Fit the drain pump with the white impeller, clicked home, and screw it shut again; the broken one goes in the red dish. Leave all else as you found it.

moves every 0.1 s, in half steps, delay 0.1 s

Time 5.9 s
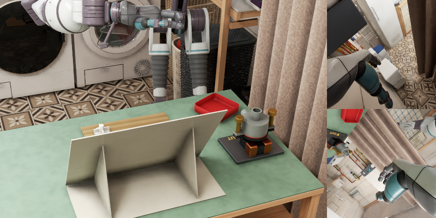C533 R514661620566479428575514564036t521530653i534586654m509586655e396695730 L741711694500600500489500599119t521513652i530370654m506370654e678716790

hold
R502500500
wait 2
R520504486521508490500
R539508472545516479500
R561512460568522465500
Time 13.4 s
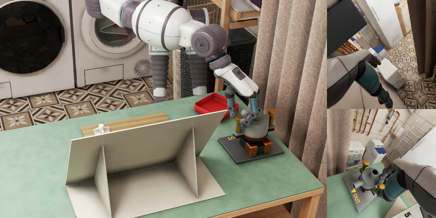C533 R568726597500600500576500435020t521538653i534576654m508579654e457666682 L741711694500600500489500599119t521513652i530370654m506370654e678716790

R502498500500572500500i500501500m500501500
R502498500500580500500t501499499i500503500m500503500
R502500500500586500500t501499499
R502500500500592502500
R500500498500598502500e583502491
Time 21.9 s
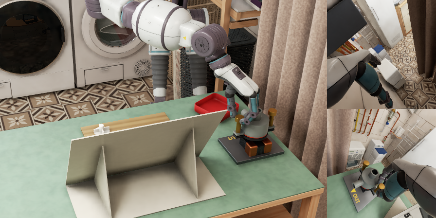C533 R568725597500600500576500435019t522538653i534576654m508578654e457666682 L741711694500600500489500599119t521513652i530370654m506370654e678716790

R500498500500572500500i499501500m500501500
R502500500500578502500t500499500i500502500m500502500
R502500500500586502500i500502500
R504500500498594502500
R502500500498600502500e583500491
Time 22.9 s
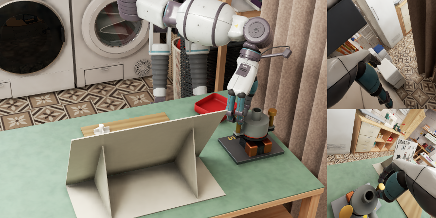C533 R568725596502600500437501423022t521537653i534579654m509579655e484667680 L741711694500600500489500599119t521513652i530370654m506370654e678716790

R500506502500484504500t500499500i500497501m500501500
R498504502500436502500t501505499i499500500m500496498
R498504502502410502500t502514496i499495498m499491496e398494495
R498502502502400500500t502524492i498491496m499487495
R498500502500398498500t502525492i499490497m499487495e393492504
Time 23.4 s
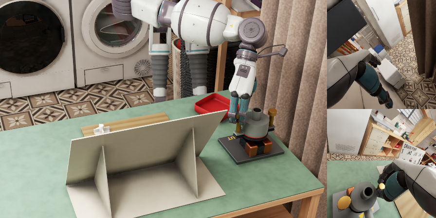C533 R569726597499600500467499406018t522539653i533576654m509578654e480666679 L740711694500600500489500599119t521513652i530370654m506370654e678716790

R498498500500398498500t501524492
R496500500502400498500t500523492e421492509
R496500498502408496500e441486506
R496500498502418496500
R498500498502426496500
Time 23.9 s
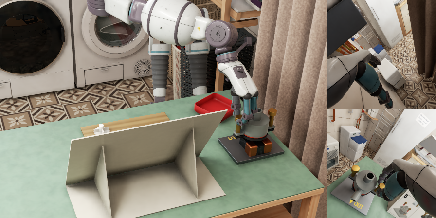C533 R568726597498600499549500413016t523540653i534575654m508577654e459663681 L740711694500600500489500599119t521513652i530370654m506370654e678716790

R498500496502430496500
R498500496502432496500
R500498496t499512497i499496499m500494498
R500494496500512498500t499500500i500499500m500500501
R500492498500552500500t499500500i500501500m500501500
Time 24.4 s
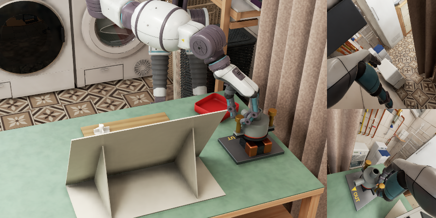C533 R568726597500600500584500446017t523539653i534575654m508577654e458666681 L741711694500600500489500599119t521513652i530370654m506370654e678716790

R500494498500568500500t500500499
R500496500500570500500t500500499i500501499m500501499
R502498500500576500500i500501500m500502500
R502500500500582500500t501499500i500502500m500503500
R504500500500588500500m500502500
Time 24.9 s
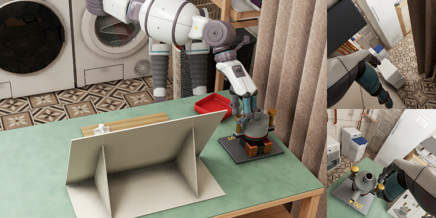C533 R568725597500600500538500407022t522537653i534578654m508580654e458663681 L741711694500600500489500599119t521513652i530370654m506370654e678716790

R502502500500596502500e576500490
R504500500500600504500
R504500500500602504500t499499500
R504504500500600504500t498499500m501498500e619504499
R502506500500590504500i499497500m501496500
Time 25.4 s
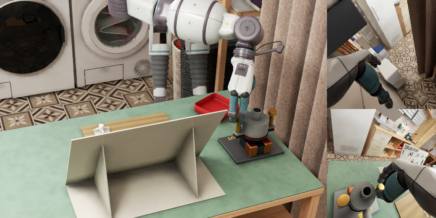C533 R568725597502600500455501411024t523536653i534579654m508581654e476665679 L741711694500600500489500599119t521513652i530370654m506370654e678716790

R502504502502562504500t499499500m500496500
R500506504502506504500i500497501m499500500
R500502504500452504500t500501500i500501500m500499499e448494496
R498502504500416502500t501508498i499498499m500496498
R498500502502402500500t501516496i499494498m500491497e390490498
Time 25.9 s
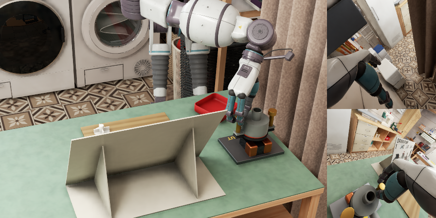C533 R569726597499600499445499417023t522535653i534578655m509579654e487666679 L741711694500600500489500599119t521513652i530370654m506370654e678716790

R498502502502398498500t502523493i498489497m499488496
R500500502502400498500e401494507
R500500500502404498500t501522493i498489496m500489496
R500500500502408496500e437484507
R498500500502416496500
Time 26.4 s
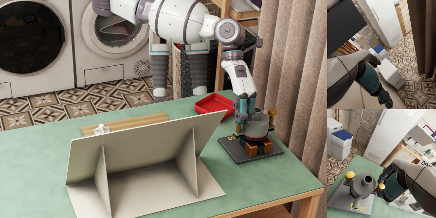C533 R568726597498600500528500404017t522539652i533576654m508576654e463663680 L741711694500600500489500599119t521513652i530370654m506370654e678716790

R500500500500426496500
R500500498502430496500
R500500498502432498500e502510502
R500500498502434498500
R502500498500454498500
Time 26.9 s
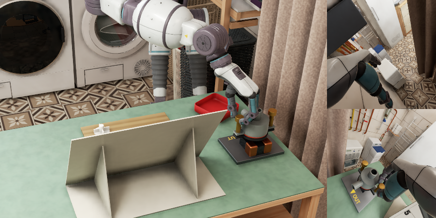C533 R568726597499600499580501440017t522539652i533576654m509576654e457663681 L741711694500600500489500599119t521513652i530370654m506370654e678716790

R502500498500478496500
hold
hold
R502498500502528500500t501519494i499492497m499491496e492498501
R502494500502554500500t500508498i500497499m500496499e485504504
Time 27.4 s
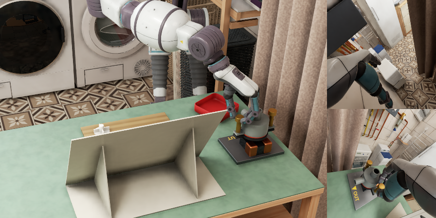C533 R568726597500600499588499452017t522539652i533576654m509576654e459665681 L741711694500600500489500599119t521513652i530370654m506370654e678716790

R500494500500570500500t501500500i500501500m501500500e489512505
R500494500500572500500t500499500m500501500
R502494500500576500500i499501500
R502496500500582500500t500499500m500500499
R502498500498590502500t500499500i500501500m500501500
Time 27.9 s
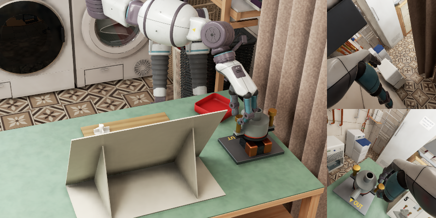C533 R568725597500600501544500410021t522537653i533578654m509579654e458667682 L741711694500600500489500599119t521513652i530370654m506370654e678716790

R502500500498598502500m500501500e570500490
R504500500500602502500
R502500498500604504500m500500499e608498492
R504502498500602504500t499500501m500499500
R502502498500594504500t499503500m500496500
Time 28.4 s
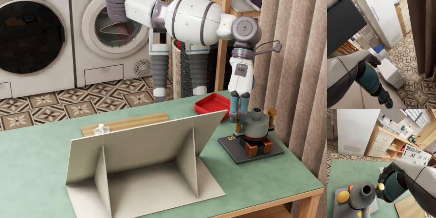C533 R568725597502600501460501408023t522536653i534579654m509579654e475668680 L741711694500600500489500599119t521513652i530370654m506370654e678716790

R502506502500576504500t500504500i500501500
R500506502500524504500t500501500m501500500e538496502
R500504500500468504500t501508498i500497499m500496498
R498500500500426502500t502517495i499492498m499492496
R496500502500406500500t502522492i499490497m499489495e390496496
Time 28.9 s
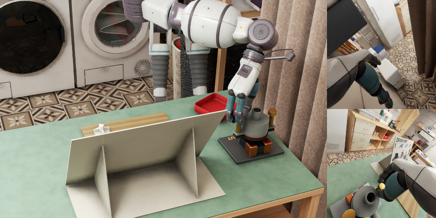C533 R569726596500600500436500423021t522538653i534579654m509579655e489668680 L741711694500600500489500599119t521513652i530370654m506370654e678716790

R496498500500400498500t502523492i498491497m499488495
R496498500500398498500t501522492e393492506
R494498497500400498500
R494498497500402496500e425486508
R494498497502410496500t500522493e447484506
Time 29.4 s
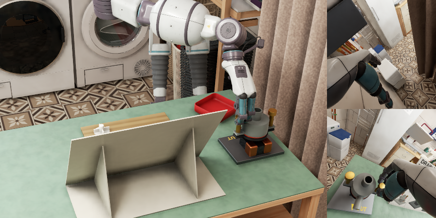C533 R568726597498600500525500403016t523541652i533576653m508578654e464667681 L741711694500600500489500599119t521513652i530370654m506370654e678716790

R496498496500422496500
R497498494500428496500
R497498494502432498500
R499498494502436498500t499519494i499493498m500491497
R500496496500476498500t499508498i500497499m500496499
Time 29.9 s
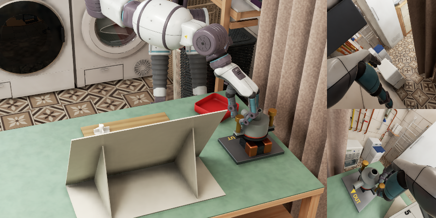C533 R568726597499600500580501440016t523540653i533576653m508578654e457666682 L741711694500600500489500599119t521513652i530370654m506370654e678716790

R500492496500526498500t499500500i500501500m500501500
R500492498500560498500t500500499
R500492498500570498500t500500499
R502496500500572500500t500500499i500501500m500501500
R502500500500578500500m500502500
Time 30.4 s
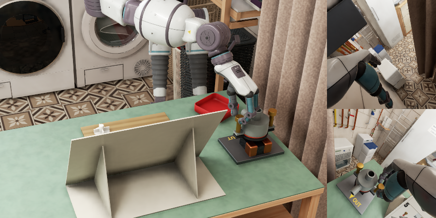C533 R568725597500600500558500419021t523537653i533578654m508579654e456665682 L741711694500600500489500599119t521513652i530370654m506370654e678716790

R502502500500586500500i500501500
R502502500500594502500t501500500e564502489
R502502498500600504500
R504502498500602504500e604500491
R504502500500604504500t499498501i500503501m501501500
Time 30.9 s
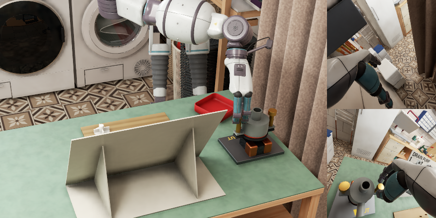C533 R568725597501600500482501402023t523536653i533580654m508581654e468666680 L740711694500600500489500599119t521513652i530370654m506370654e678716790

R502502500500596504500i500500501m501497501
R502508502500584504500i500498501e610504506
R500508502500540504500t499499500i500496500m500495500
R502502502500484504500i500495500m500499500
R498502502502436502500t500505499i500499499m500497498
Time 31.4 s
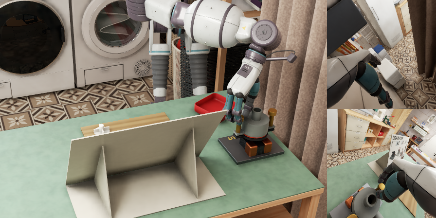C533 R568726596501600499429500429024t522534653i533578655m509578655e491667680 L741711694500600500489500599119t521513652i530370654m506370654e678716790

R498502502502410500500t501513497i500496498m500493497e398494497
R498502502500400500500t502521494i499492497m499489496
R498500502500398498500t502524492i499489497m499488495e393494504
R498500502502398498500
R498500500502400496500i498490497m500488495e421492509
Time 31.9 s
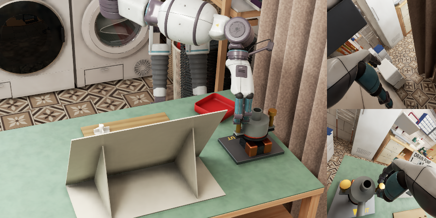C533 R568726597498600500493500400017t523539652i534576654m508576654e469666680 L740711694500600500489500599119t521513652i530370654m506370654e678716790

R498500500500408496500t501522493e441484506
R498500498500418496500
R498500498502426496500
R498500498502430496500
R498500498502432498500
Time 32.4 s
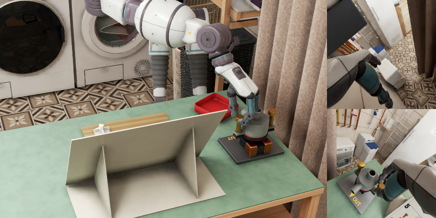C533 R568726597499600499570500429016t523539652i534575654m509576654e457664681 L741711694500600500489500599119t521513652i530370654m506370654e678716790

R500498498t500512497i499495499m500494498
R500494500502512498500t499500500i500499500m500499500
R500492500502552498500t499500500i500501500m500501500
R500492500500568498500t500500499
R502496502500572500500t501500499i500501499m500501499
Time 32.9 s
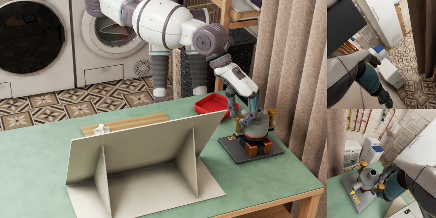C533 R568725597500600500571500429020t522537653i534577654m509578655e457665681 L741711694500600500489500599119t521513652i530370654m506370654e678716790

R502498500500576500500t501500500
R502500500500582502500t500498500i500502500m500502500
R502500500500588502500m500501500
R504500500500596502500t500499500e576502490
R504500500500600502500m500501500
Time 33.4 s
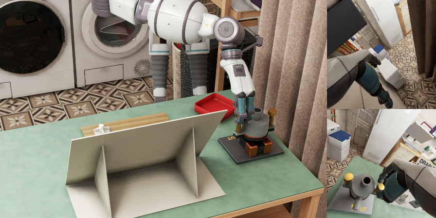C533 R568725597501600501515501401024t523536653i534579654m509580654e462664680 L741711694500600500489500599119t521513652i530370654m506370654e678716790

R504500500500602504500t499500500i500501500e611500494
R502504500500600504500t499501501i500500501m500498501
R502506500499590506500t499503501i500497501m500496501
R502510502499562506500t499504500m500495500
R502506502500506504500t499505500i500495500m500499500e516496500
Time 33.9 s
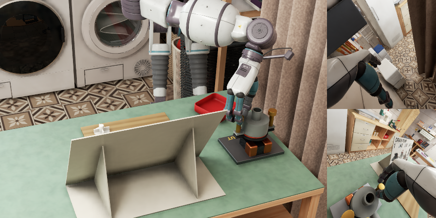C533 R568725596501600500431501428022t522536654i534579655m509578655e487666680 L741711694500600500489500599119t521513652i530370654m506370654e678716790

R498502502502452502500t500507498i499497499m500495498e446490494
R496502502502418502500t502515495i499493497m500490496
R496502502502404500500t502521493i498491496m499487494e389494500
R498500502500398498500t501522493i498490497
R498498500500398498500t501523492i498490497m499488495e399494507
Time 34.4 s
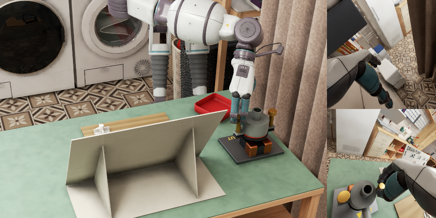C533 R568726597499600500468499405017t523539653i534576654m509577655e476665679 L740711694500600500489500599119t521513652i530370654m506370654e678716790

R498498500502404498500
R498498500502408498500t500523492i499489496e437484507
R498498498502416496500
R498498498500424496500e469494505
R498498498500430496500
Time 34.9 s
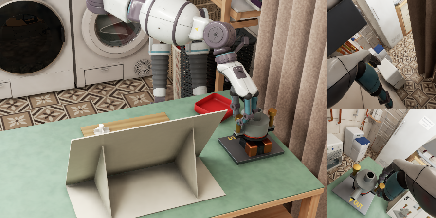C533 R568726597498600500554501416016t523540653i534575654m508577654e458662681 L741711694500600500489500599119t521513652i530370654m506370654e678716790

R498498496502430498500
R498498496502434498500
R500498496502456496500
hold
R500498498500496498500
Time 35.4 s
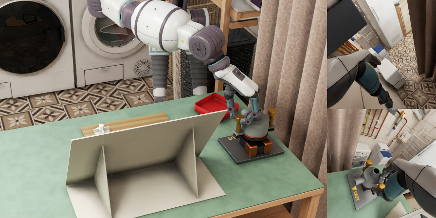C533 R568726597500600500588500452016t523540653i534575654m508576654e459665681 L741711694500600500489500599119t521513652i530370654m506370654e678716790

hold
hold
R500496498502526500500t499518494i498493498m500491496e492496501
R500492498502554500500t499507498i499497499m500496499e488504503
R500492498500570500500t501500500i500501500m500501500e489512505
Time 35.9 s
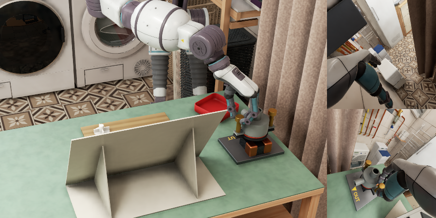C533 R568726597500600500582500443016t523540653i534575654m508577654e458665681 L741711694500600500489500599119t521513652i530370654m506370654e678716790

R500492498498572500500t500499500
R500492498498574500500i500501500
R502498500500582500500t500500499m500501500
R504502500500590502500t500499500i500502500m500503500
R504502500500596502500t500498500e572500490
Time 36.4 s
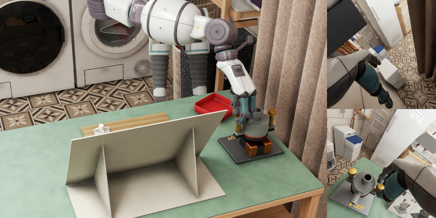C533 R568724597501600500528500404021t523537653i535578654m508578654e459667682 L740711694500600500489500599119t521513652i530370654m506370654e678716790

R504502500500600502500
R502502500500602504500t501499500e606498491
R504506502502600504500t499500500i499499500m501499500
R504506500502592504500i499496500m501495500
R504506502502574504500e602500507
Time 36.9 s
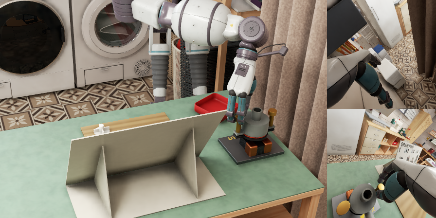C533 R568725596502600500445501417025t522535653i534579654m509580654e480668680 L741711694500600500489500599119t521513652i530370654m506370654e678716790

R502506504502522504500i500501500m500500499
R500504504500466504500t500507499i499499500m500498499
R496504504500426502500t501515496i499495498m499493497e412496494
R496500502502406500500t502523493i498490497m499489496
R496500502502398500500t501523492i499489496m499489495
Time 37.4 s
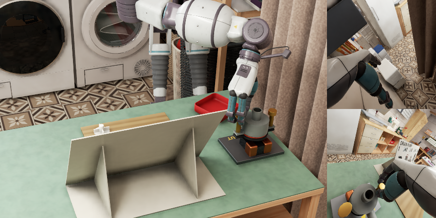C533 R568726596500600499455499411018t523538652i533576654m509577654e483669680 L741711694500600500489500599119t521513652i530370654m506370654e678716790

R496500502502398498500m500489496e395494507
R496500502502398498500
R496498500502400498500t500522493i498490497m500489496e427484508
R496500500500410496500e447484504
R498500498500422496500
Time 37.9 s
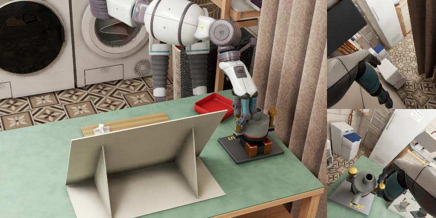C533 R568726597498600500541500409016t523539652i534575654m509577654e461666681 L741711694500600500489500599119t521513652i530370654m506370654e678716790

R498500498502428496500
R498500498502430498500
R498500498502434498500t500519494i498492497m500490496
R498498498502474498500t500508498i499497499m500496499
R500494498502526498500t500499500i501500500m499500500
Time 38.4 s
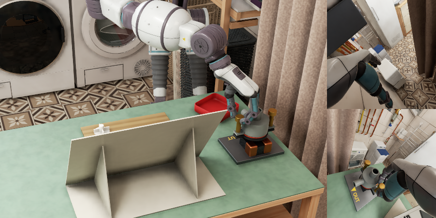C533 R568726597499600499585500447017t523539652i534575654m509577654e458667682 L741711694500600500489500599119t521513652i530370654m506370654e678716790

R500494498500560498500i500501500m500501500
R500494498500570498500
R500496500500570500500t500500499i499501500m500501500
R502500500500578500500t500499500i500502500m500503500
R502502500500586502500
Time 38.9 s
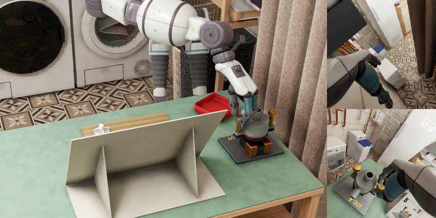C533 R568725597500600500547500412021t523537652i534578654m509579654e457665682 L741711694500600500489500599119t521513652i530370654m506370654e678716790

R504502502500594502500t500499500
R502500500500600502500e584500489
R504502500500602502500
R504502500500602504500t499499500i500501500
R504506502502594504500i500497500m500497500e621504501
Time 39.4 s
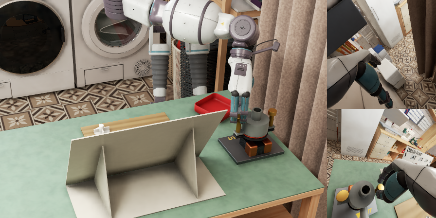C533 R568724596502600500465500406025t522535653i534579654m509581654e473666680 L741711694500600500489500599119t521513652i530370654m506370654e678716790

R504508502502582504500m500495500
R502508502502540504500t499499500i500496500
R502506504502484504500t500500501i499501500m501500500
R498504504502436502500t500507499i499498499m500497498e424494494
R498500504500410500500t501516496i499494498m500493497
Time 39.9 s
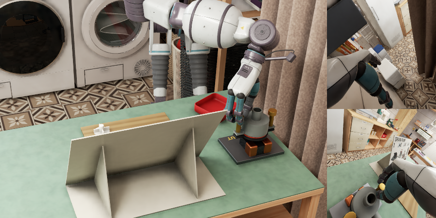C533 R569726596500600500437500422023t522534653i534577654m509579655e490668680 L741711694500600500489500599119t521513652i530370654m506370654e678716790

R496500504500400500500t502524492i498489496m499489495e385492500
R498500502502398500500m499490496
R498500502502398498500t501522493i498489496m499489495e404496510
R496500500502400496500m500489496e419494509
R496500500502406496500i499489497m500489496e439484507
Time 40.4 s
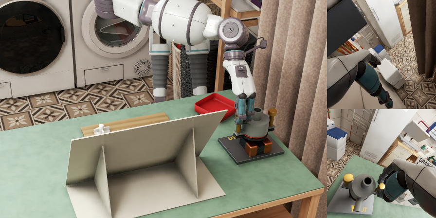C533 R568726597498600500519500402016t523539652i533575653m508577654e465666680 L741711694500600500489500599119t521513652i530370654m506370654e678716790

R496500500502418496500
R496500498502426496500
R498500498502430496500
R498500498502432498500e510512501
Rt500511497i499495498m500494498
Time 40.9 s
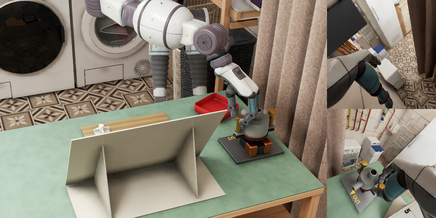C533 R568726597499600499578500437016t523539652i534575654m509577654e457665681 L741711694500600500489500599119t521513652i530370654m506370654e678716790

R498496498500512498500t499500500i499500500m500499500e496504502
R500494500502552498500t499500500i500501500m500501500
R500494500500568498500t500500499m500501500
R500496500500570500500t500500499i500501500
R500500500500574500500t501500500m500501500
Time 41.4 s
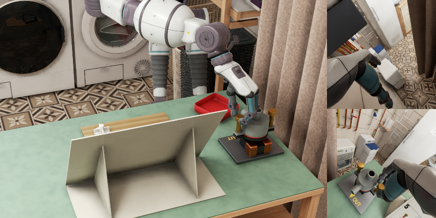C533 R568725597500600500561500421020t522537652i535577654m509578654e456665682 L741711694500600500489500599119t521513652i530370654m506370654e678716790

R502500500500582502500t500499500i500501499m500502499e535494492
R504500500500588502500
R502500500500596502500m500501500e576498490
R502500500500600502500
R504500500500602504500e611500494
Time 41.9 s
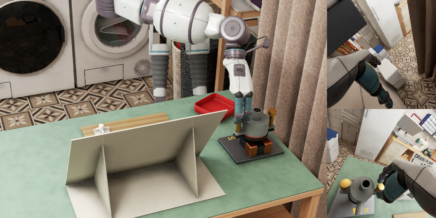C533 R568725596502600500489501401023t522536652i535578653m509580654e466665680 L741711694500600500489500599119t521513652i530370654m506370654e678716790

R504506502502598504500t499498501i499501501
R504506500500588504500i499499501m500496500
R502508502502562504500t499498501i499498501
R502506502502506504500i500496500m500496500e518496500
R500504502502452504500t500507499i500499500m500498499
